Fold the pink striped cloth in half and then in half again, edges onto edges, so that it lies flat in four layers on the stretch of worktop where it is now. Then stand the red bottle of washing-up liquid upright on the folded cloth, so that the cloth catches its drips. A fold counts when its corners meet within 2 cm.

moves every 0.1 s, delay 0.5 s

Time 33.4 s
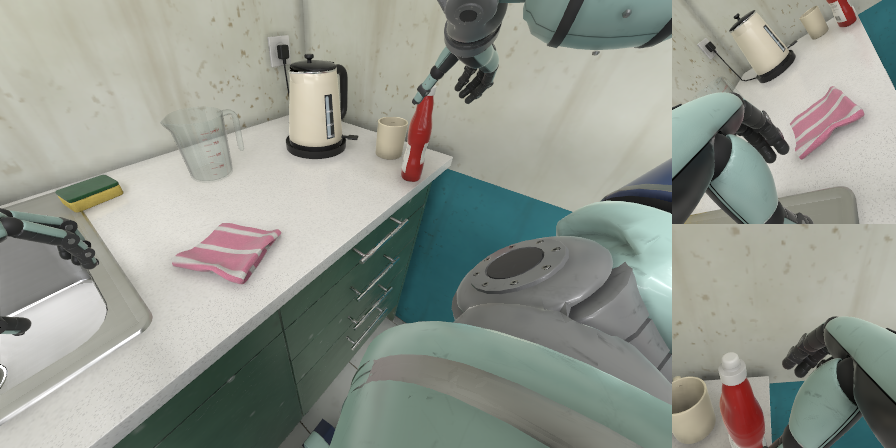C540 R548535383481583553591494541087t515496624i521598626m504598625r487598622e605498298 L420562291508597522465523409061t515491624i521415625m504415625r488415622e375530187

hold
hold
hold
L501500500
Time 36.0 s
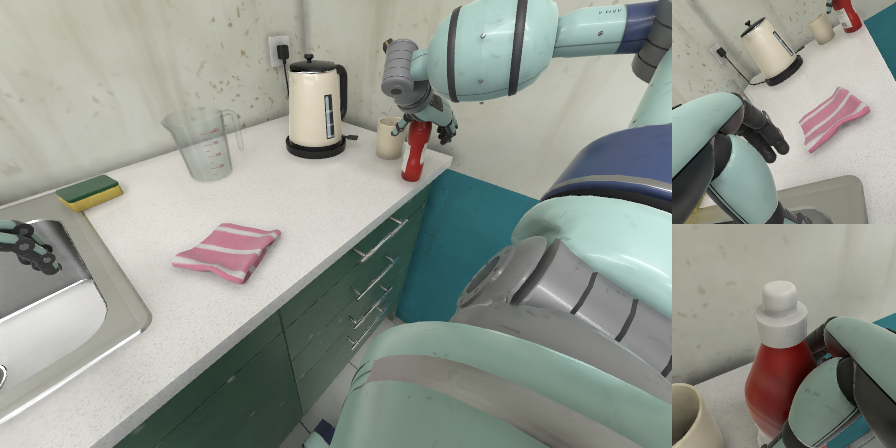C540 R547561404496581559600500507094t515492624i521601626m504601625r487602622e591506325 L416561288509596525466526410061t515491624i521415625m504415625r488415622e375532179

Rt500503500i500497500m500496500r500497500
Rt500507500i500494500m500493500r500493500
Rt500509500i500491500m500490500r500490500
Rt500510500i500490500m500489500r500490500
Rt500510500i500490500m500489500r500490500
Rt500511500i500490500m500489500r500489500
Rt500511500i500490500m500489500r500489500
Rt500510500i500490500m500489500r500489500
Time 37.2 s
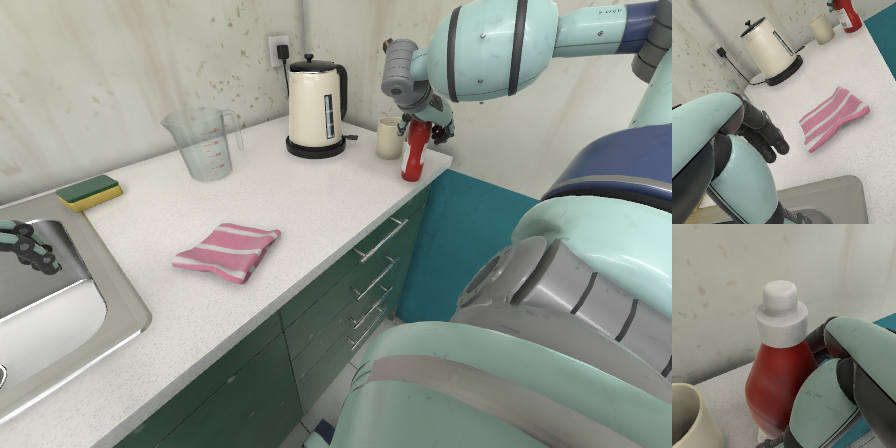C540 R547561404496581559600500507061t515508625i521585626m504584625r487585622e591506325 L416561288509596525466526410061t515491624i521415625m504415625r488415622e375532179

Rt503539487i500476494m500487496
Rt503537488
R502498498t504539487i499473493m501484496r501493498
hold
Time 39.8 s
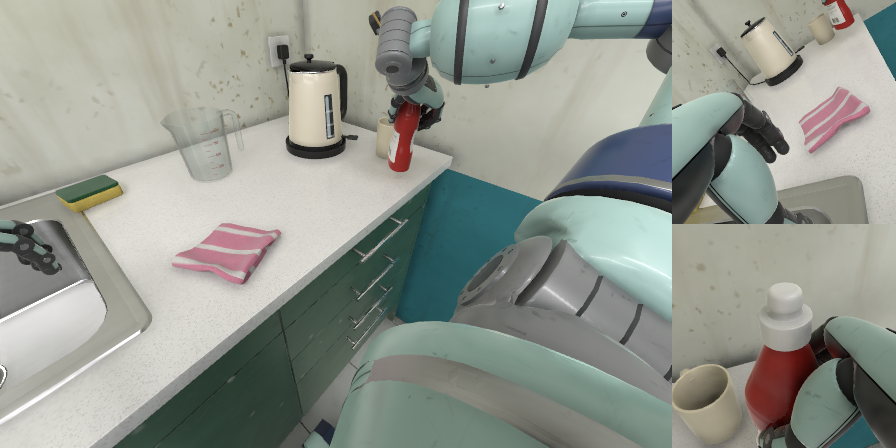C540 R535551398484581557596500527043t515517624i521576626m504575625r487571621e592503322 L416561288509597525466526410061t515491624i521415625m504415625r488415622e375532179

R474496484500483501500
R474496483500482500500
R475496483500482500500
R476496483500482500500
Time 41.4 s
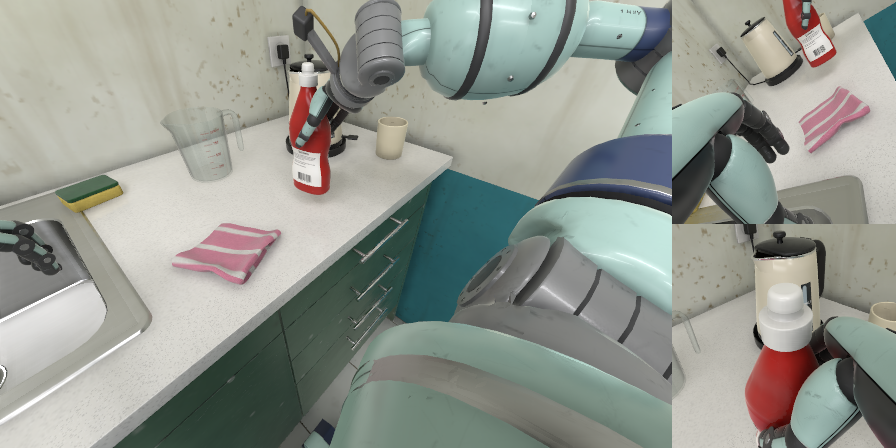C540 R484549369443581513521499598043t515517624i521576626m504575625r487571621e592510326 L416561288509597525466526410061t515491624i521415625m504415625r488415622e375532178

R482498476500482500500
R482499476500482500500
R481498476500482500500
R481498477500483500500
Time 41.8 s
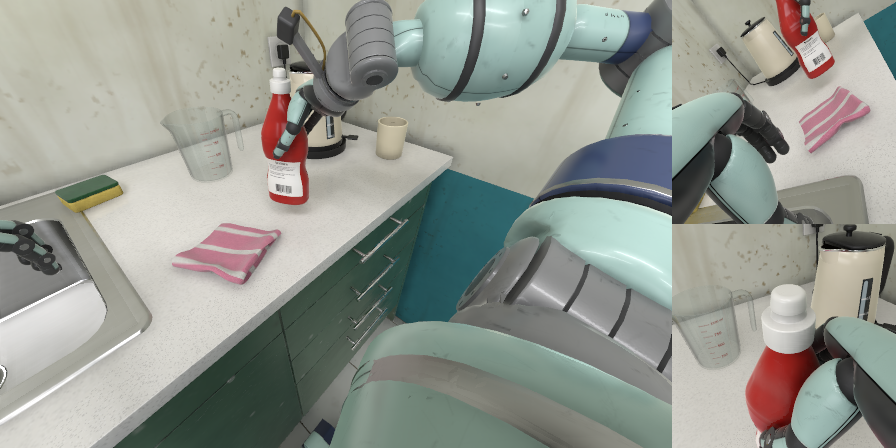C540 R474549359442581497495500600043t514517624i521576626m504576626r488572622e589511329 L416561288509597525466526410061t515491624i521415625m504415625r488415622e375532178

R482498477499483501500t504535490i499478495r500496499
R482499478499484501500
R484502481500486500500
R488508484500489500500
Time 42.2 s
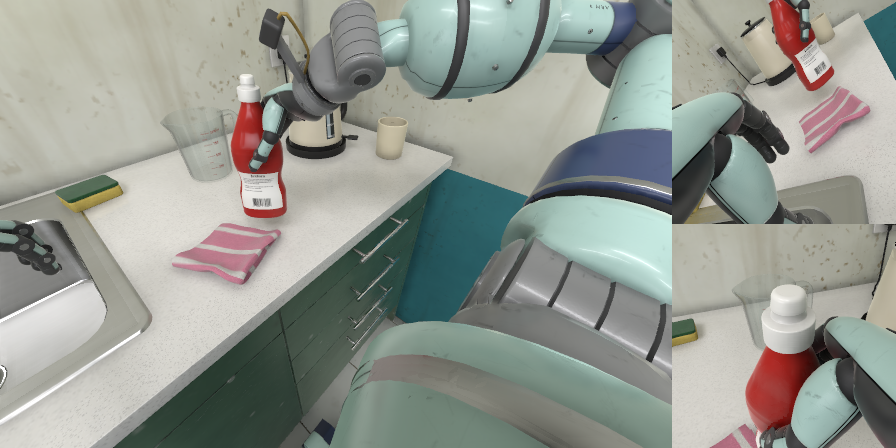C540 R465550348445581482468499595043t514517624i521576626m504576626r488572622e586509331 L416561288509597525466526410061t515491624i521415625m504415625r488415622e375532178

R492513488500493500500
R497516493
R500512497
hold
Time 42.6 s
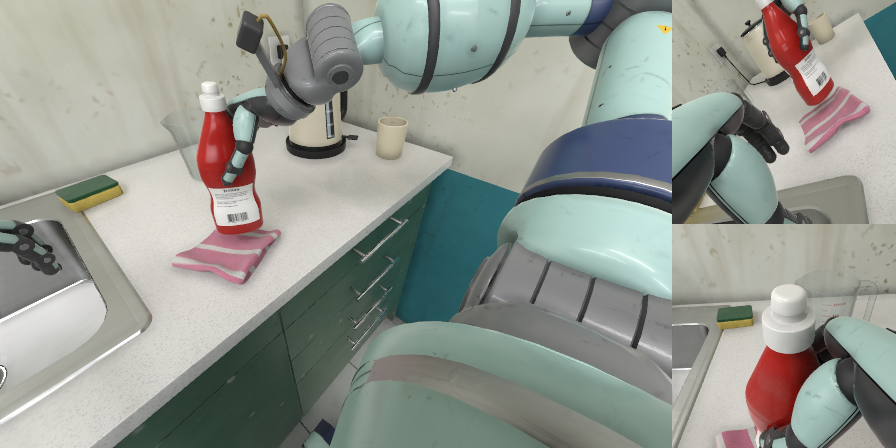C540 R456550338451581469445499584043t514517624i520576626m504575626r487571622e579504333 L416561288509597525466526410061t515491624i521415625m504415625r488415622e375532178

R502499499
hold
hold
hold
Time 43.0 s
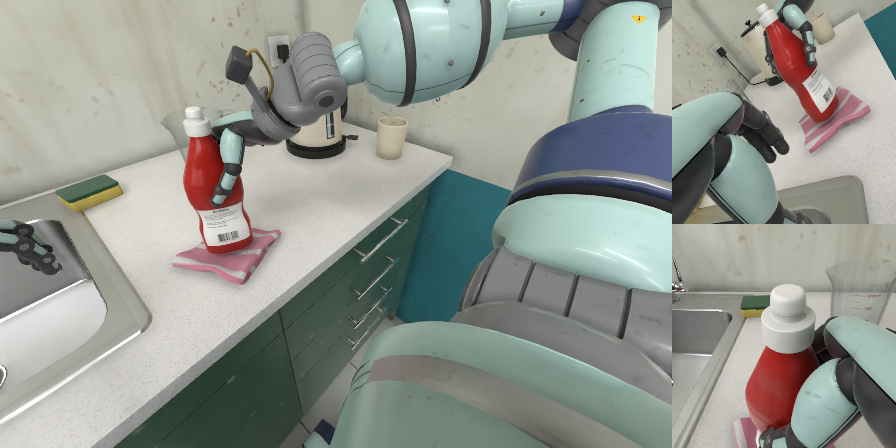C540 R452557334454582465438499579043t514517624i520576626m504575626r487571622e573502335 L416561288509596525466526410061t515491624i521415625m504415625r488415622e375532178

hold
R503499499
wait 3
R502498499
R502500499
R502502499
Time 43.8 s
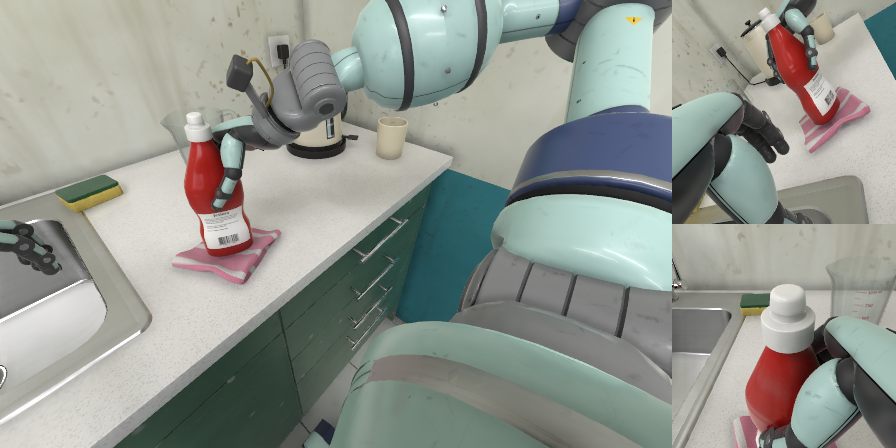C540 R452558335454581465438499579043t514517624i520576626m504575626r487571622e573502335 L416561288509596525466526410061t515491624i521415625m504415625r488415622e375532178

R502503499
R502502499
R502502499
R503501498
R503502499
R502498499
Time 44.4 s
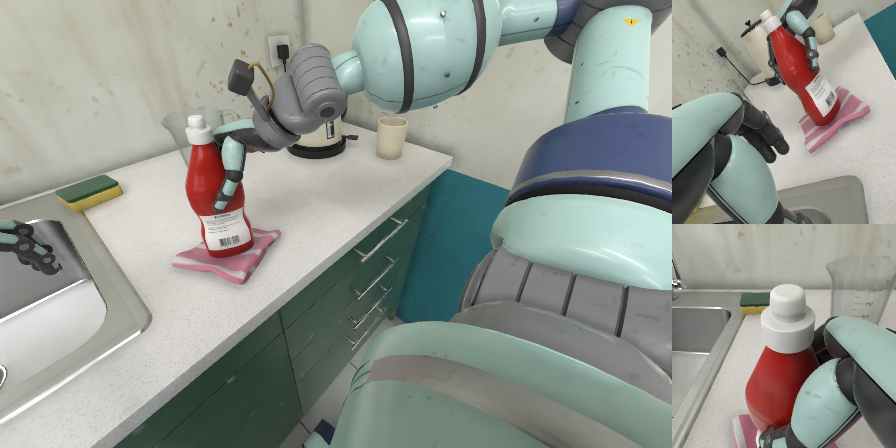C540 R452559335454581465438499579043t514517624i520576626m504575626r487571622e573503336 L416561288509596525466526410061t515491624i521415625m504415625r488415622e375532178

hold
hold
hold
hold
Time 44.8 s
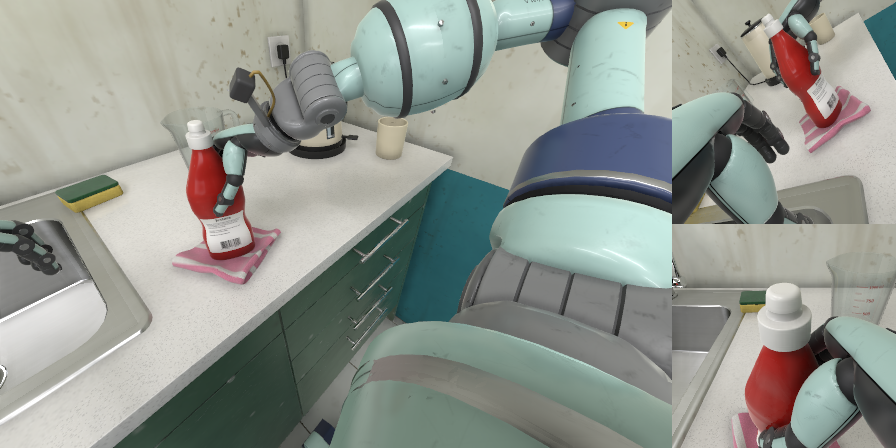C540 R452560335454581465438499579043t515517625i520576626m504575625r487571621e572503336 L416561288509596525466526410061t515491624i521415625m504415625r488415622e375532179

hold
R502499499
hold
hold
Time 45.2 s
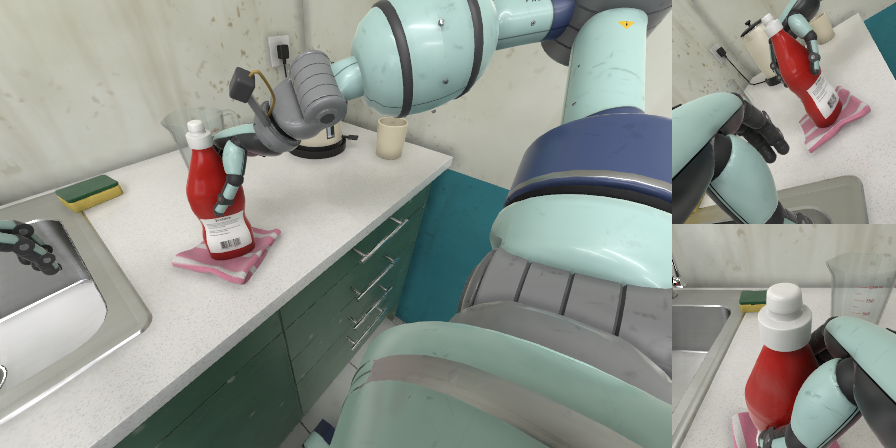C540 R452560335454581465438499579043t515517625i520576626m504575625r487571621e572503336 L416561288509596525466526410061t515491624i521415625m504415625r488415622e375532178

R502501499t501518496i500489498m501493498r500499500
Rt500499500i500499500m500499500r500499500
Ri500501500m500501500r500501500
hold
Rt500501500i500502500m500502500r500502500
Rr500502500
Rt500496500i500505500m500505500r500506500
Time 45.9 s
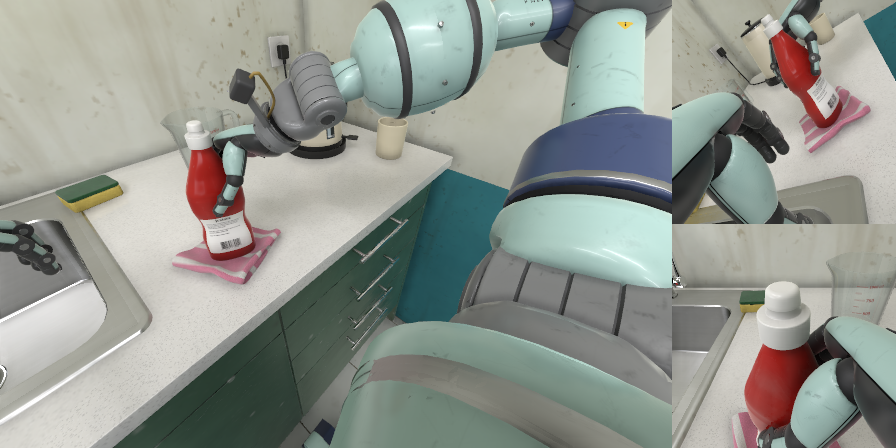C540 R452560335454581465438499579044t516516624i521576626m504575625r487571621e572503337 L416561288509596525466526410061t515491624i521415625m504415625r488415622e375532179

Rt499492500i500507500m500508500r500511500
Rt499490500i500510500m500510500r500513500
Rt500491500i500510500m500510500r500513500
Rt500492500i500511500m500510500r500511500
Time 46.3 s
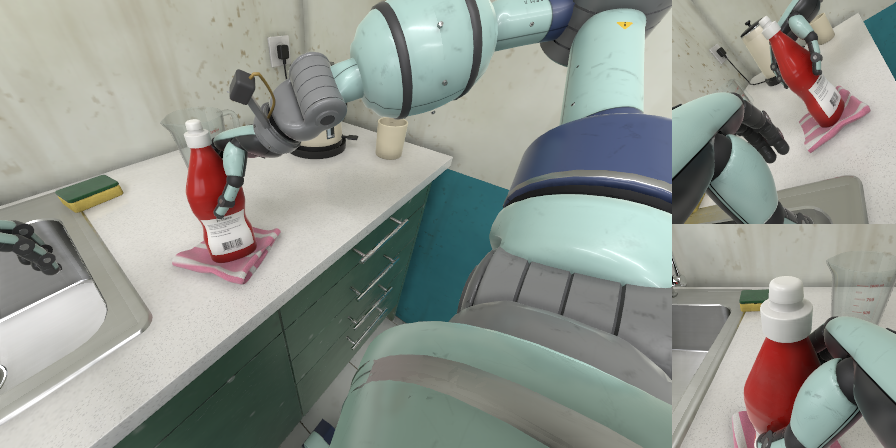C540 R452561335454582465438499579048t516514625i520578626m504577626r487572621e572503337 L416561288509596525466526410061t515491624i521415625m504415625r488415622e375532179

Rt500492500i500511500m500511500r500511500
Ri500506500m500507500
hold
Ri500498500
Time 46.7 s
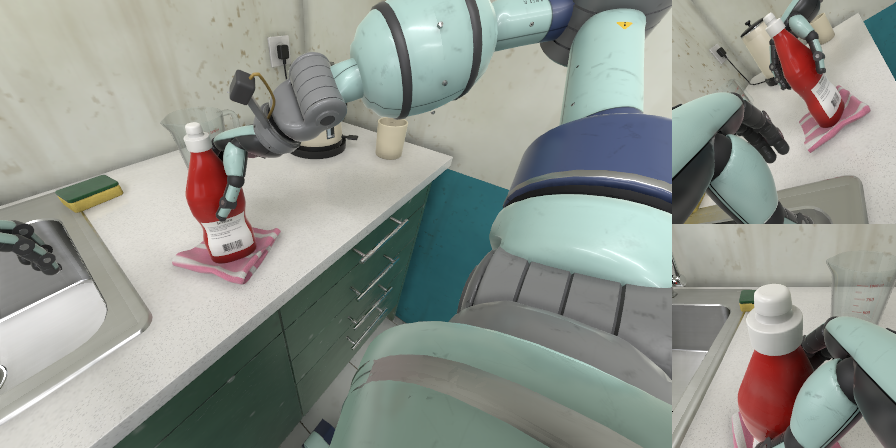C540 R452561335454582465438499579066t515506625i521587626m504586626r487585622e572503337 L416561288509596525466526410061t515491624i521415625m504415625r488415622e375532179

hold
hold
hold
hold
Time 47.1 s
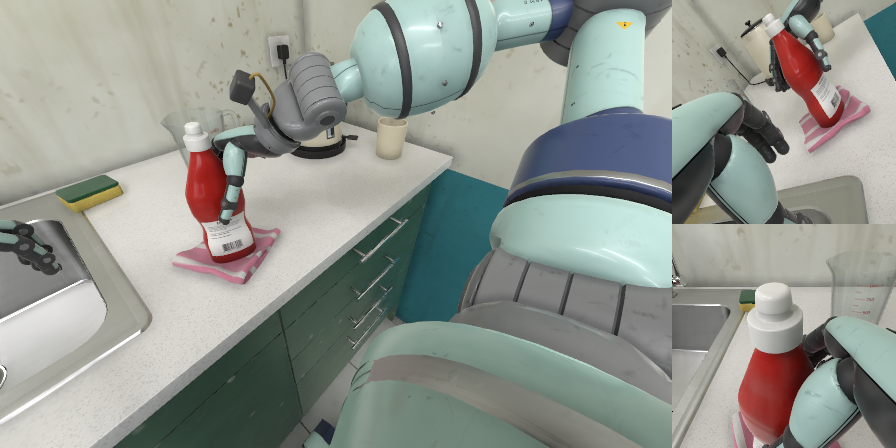C540 R452561335454582465438499579086t515497625i521598626m504598626r487597622e572503337 L416561288509596525466526410061t515491624i521415625m504415625r488415622e375532179

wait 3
R504494501
R509487505
R513481508
R515477509
R519474513
R524470516
R528467520
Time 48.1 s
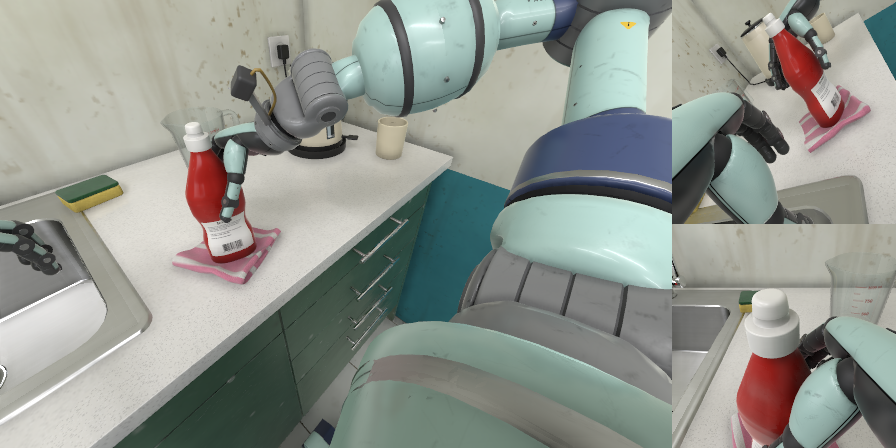C540 R453559335454582465438499579086t515496625i521597626m504598626r487597622e573503336 L416561288509596525466526410061t515491624i521415625m504415625r488415622e375532179

R531465522
R529469519500500500500
R523475515
R515484509
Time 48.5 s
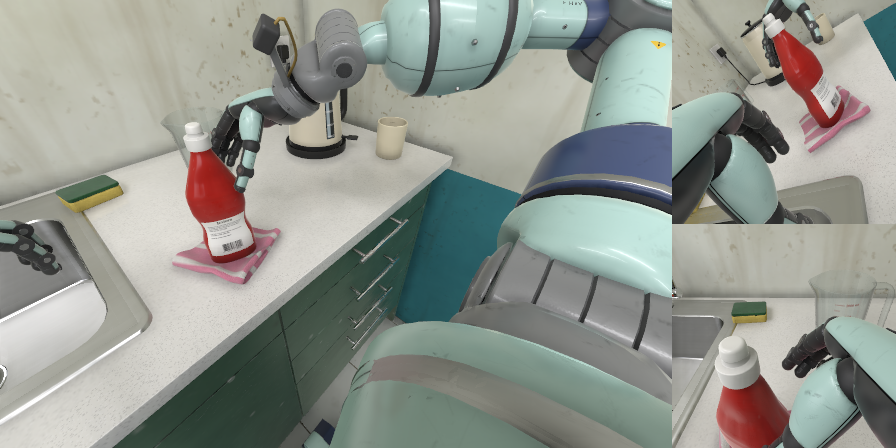C540 R459549341454581465438499579086t515496625i521597626m504598626r487598622e581507334 L416561288509596525466526410061t515491624i521415625m504415625r488415622e375532179

R508493503
hold
hold
hold
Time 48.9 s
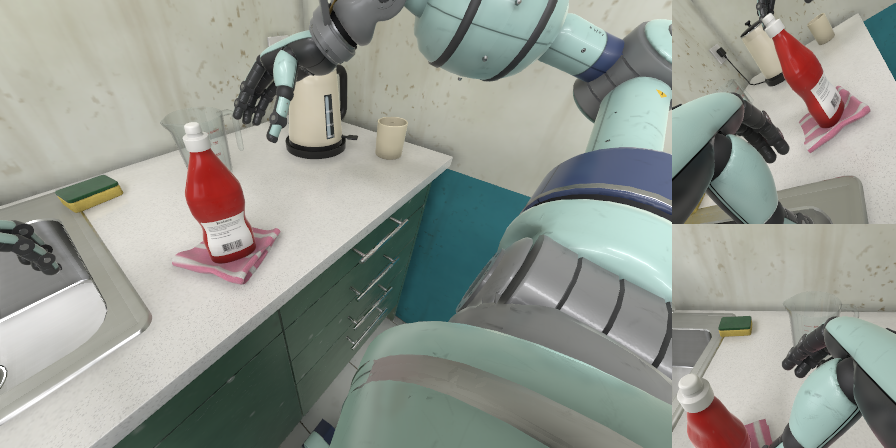C540 R471535349454581464438499579086t515496625i521597626m504598626r487598622e589520333 L416561288509596525466526410061t515491624i521415625m504415625r488415622e374532179

hold
hold
hold
hold
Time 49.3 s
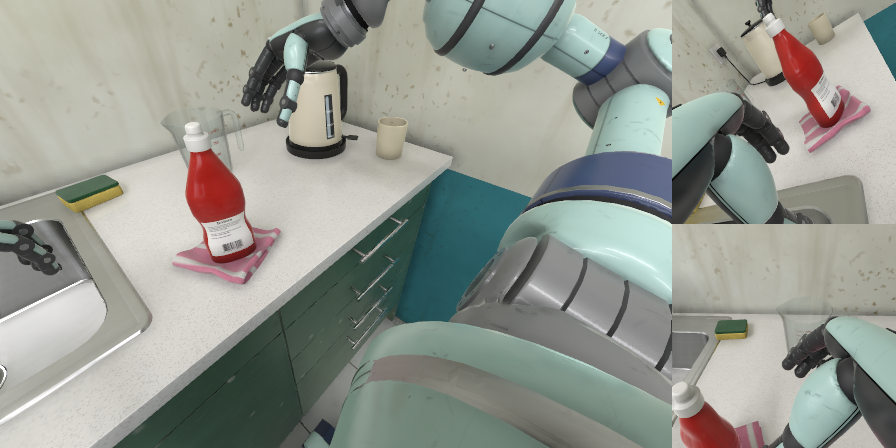C540 R473532351454581464438500579086t515496625i521597626m504598626r487598622e590522333 L416561288509596525466526410061t515491624i521415625m504415625r488415622e375532179

hold
hold
hold
hold
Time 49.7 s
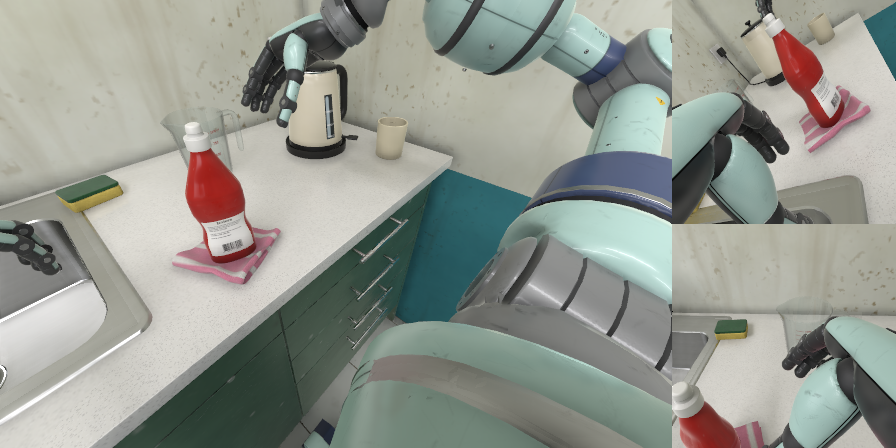C540 R473533351454581464438500579086t515496625i521597626m504598626r487598622e590522333 L416561288509596525466526410061t515491624i521415625m504415625r488415622e375532179

hold
hold
hold
hold
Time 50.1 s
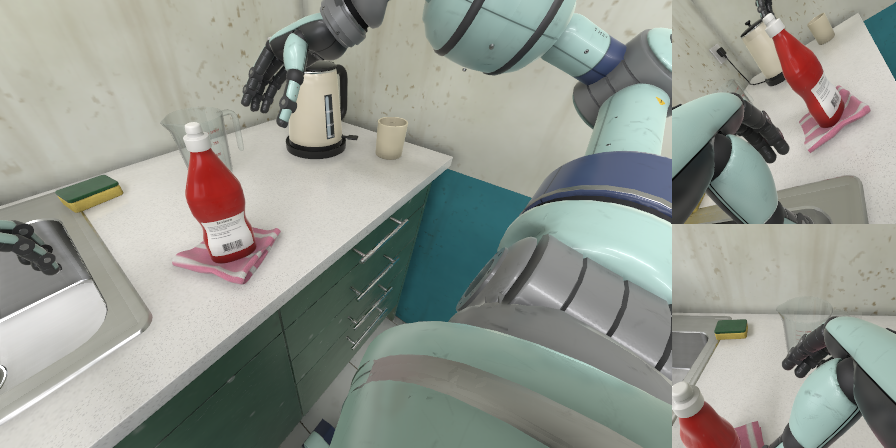C540 R473533351454581464438500579086t515496625i521597626m504598626r487598622e590522333 L416561288509596525466526410061t515491624i521415625m504415625r488415622e375532179

done
